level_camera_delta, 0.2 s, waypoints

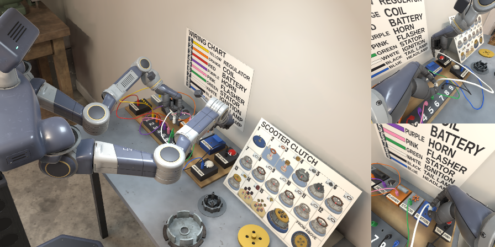R 148 973 1175, -26 94 23, 69 2 72, 1, tips 14 35 124, 16 58 126, 7 44 66, -10 42 59, -22 41 53. L -12 952 1205, 10 84 -53, -98 -1 -20, 0, tips 14 -37 124, 16 -58 126, 7 -45 63, -11 -43 57, -22 -41 51. Base. Camera 1114, 2 63 77, 100 -4 0

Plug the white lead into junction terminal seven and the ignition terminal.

R505520504512498512499t502506499i501494499m500500502r500500500l500500501 L510534498499499500499t501491497i501510497m500500500r500500500l501500500 B500500500
